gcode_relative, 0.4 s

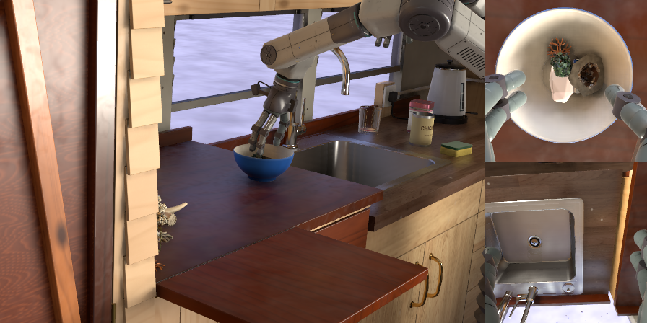R 484 83 1325, 0 0 -100, 0 100 0, 126, tips 0 -75 146, 12 74 147, -12 74 147. L 612 447 1076, 24 3 -97, 11 -99 0, 78, tips 0 48 146, 12 -47 147, -12 -48 147. Camera -511 2003 1549, 59 -77 -26, -78 -62 6

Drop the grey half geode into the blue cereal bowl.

T2 G91 G1 X-0.3 Y0.2 Z2.0 A0.0 B0.0 C0.0 S80.8
T2 M100 (thumb) 0.0 3.5 0.0
T2 M100 (index) 0.0 -3.2 0.0
T2 M100 (middle) 0.0 -2.4 0.0
